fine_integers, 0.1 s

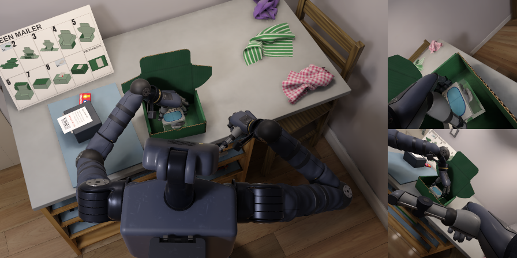R 403 -174 977, 11 8 -99, 82 56 13, 17, tips 122 1 31, 20 37 110, 7 28 98, -5 28 97, -26 40 96. L 556 51 851, 1 -2 -100, -26 96 -2, 84, tips 15 7 125, 20 -92 127, 4 -91 125, -13 -91 122, -28 -90 108. Base. Camera -381 -42 2307, 52 1 -86, 2 -100 0
40330,-17388,97707,14314,27226,1838,1664,12195,73,3133,1998,3699,11005,706,2776,9836,-471,2797,9685,-2602,4025,9590,55594,5070,85055,-4153,31024,-293,8411,1541,734,12450,2044,-9224,12660,378,-9131,12517,-1279,-9138,12210,-2751,-9026,10848,0,0,0

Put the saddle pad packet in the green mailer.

40338,-17368,97729,14312,27224,1837,1675,12192,49,3116,1998,3703,11005,700,2780,9844,-430,2815,9723,-2657,3855,9542,55585,5084,85011,-4159,31045,-361,7060,1438,-16,12600,2044,-8974,12710,428,-8681,12517,-1279,-8939,12210,-2758,-9008,10854,0,3,-1
